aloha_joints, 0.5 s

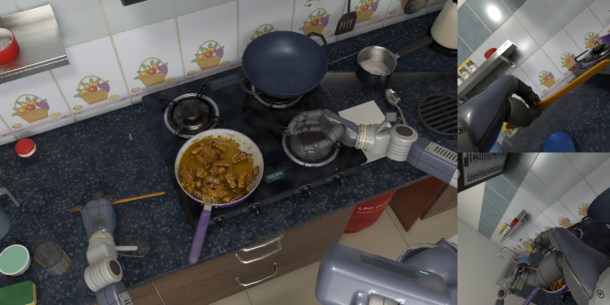R joints 77 103 -96 105 -154 -31 -21, 484 -134 413, -7 100 -3, 100 7 5, 52, tips 15 13 124, 21 80 126, 4 80 125, -12 80 122, -27 83 109. L joints 73 40 -61 90 63 -31 -28, 621 364 175, 68 -7 -73, -72 13 -68, 0, tips 15 -38 123, 23 -52 125, 6 -52 125, -10 -43 56, -22 -42 51. Torso joints 601. Base. Camera -46 237 1351, 50 -18 -85, -37 -93 -2
[1.271, 0.693, -1.071, 1.568, 1.093, -0.536, -0.490, 0.00, 0.015, -0.038, 0.123, 0.023, -0.052, 0.125, 0.006, -0.052, 0.125, -0.010, -0.043, 0.056, -0.022, -0.042, 0.051, 1.339, 1.793, -1.673, 1.834, -2.684, -0.544, -0.364, 0.54, 0.015, 0.013, 0.124, 0.021, 0.080, 0.126, 0.004, 0.080, 0.125, -0.012, 0.080, 0.122, -0.027, 0.083, 0.109, 0.601, 0.000, 0.000, 0.000]

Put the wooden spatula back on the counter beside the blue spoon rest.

[1.346, 0.595, -1.193, 1.511, 1.192, -0.372, -0.781, 0.00, 0.017, -0.057, 0.116, 0.021, -0.041, 0.121, 0.006, -0.044, 0.121, -0.011, -0.043, 0.056, -0.022, -0.042, 0.051, 1.339, 1.792, -1.673, 1.835, -2.684, -0.544, -0.365, 0.54, 0.015, 0.013, 0.124, 0.021, 0.080, 0.126, 0.003, 0.080, 0.125, -0.012, 0.081, 0.122, -0.027, 0.082, 0.109, 0.602, 0.000, 0.000, 0.000]
